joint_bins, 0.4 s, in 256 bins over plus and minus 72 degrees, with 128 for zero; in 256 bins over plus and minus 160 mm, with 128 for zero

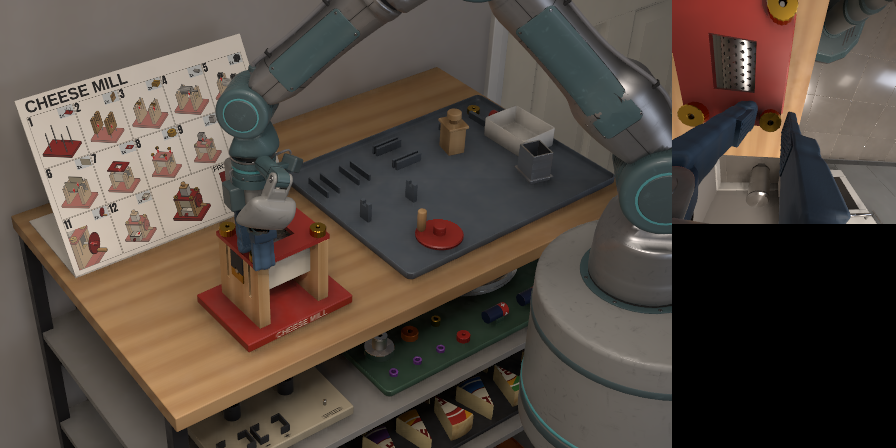R joints -49 36 99 7 48 -39, 372 432 154, -11 1 -99, -99 10 11, 34. Torso joints 269. Base. Camera -759 1073 1165, 67 -46 -59, -56 -83 1

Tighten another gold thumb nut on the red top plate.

127 129 126 121 132 74 97 128 128 128 128
